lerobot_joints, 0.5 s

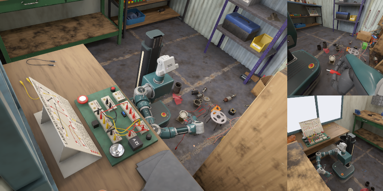R joints 90 23 -86 92 135 -79 -28, 376 81 466, -51 -14 -85, -26 97 0, 0, tips 18 35 106, 19 56 107, 7 45 63, -10 42 56, -22 42 50. Torso joints 103. Base. Camera 867 -892 1791, -49 46 -74, 56 81 14
{"j1.pos": 89.9, "j2.pos": 23.0, "j3.pos": -86.3, "j4.pos": 92.2, "j5.pos": 135.1, "j6.pos": -78.9, "j7.pos": -28.1, "grip.pos": 0, "thumb_x.pos": 17.8, "thumb_y.pos": 34.9, "thumb_z.pos": 105.9, "index_x.pos": 18.6, "index_y.pos": 55.9, "index_z.pos": 107.3, "middle_x.pos": 6.5, "middle_y.pos": 44.8, "middle_z.pos": 63.0, "ring_x.pos": -9.7, "ring_y.pos": 42.3, "ring_z.pos": 56.1, "little_x.pos": -21.8, "little_y.pos": 42.0, "little_z.pos": 50.5, "t1.pos": 103.3, "forward.pos": 0.0, "left.pos": 0.0, "turn_left.pos": 0.0}

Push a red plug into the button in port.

{"j1.pos": 95.3, "j2.pos": 15.5, "j3.pos": -85.1, "j4.pos": 87.8, "j5.pos": 138.7, "j6.pos": -78.0, "j7.pos": -23.1, "grip.pos": 0, "thumb_x.pos": 18.3, "thumb_y.pos": 42.5, "thumb_z.pos": 102.0, "index_x.pos": 19.9, "index_y.pos": 48.2, "index_z.pos": 103.2, "middle_x.pos": 6.5, "middle_y.pos": 44.4, "middle_z.pos": 63.1, "ring_x.pos": -9.8, "ring_y.pos": 42.5, "ring_z.pos": 56.0, "little_x.pos": -21.5, "little_y.pos": 42.1, "little_z.pos": 50.4, "t1.pos": 97.0, "forward.pos": -0.1, "left.pos": -0.1, "turn_left.pos": 0.0}
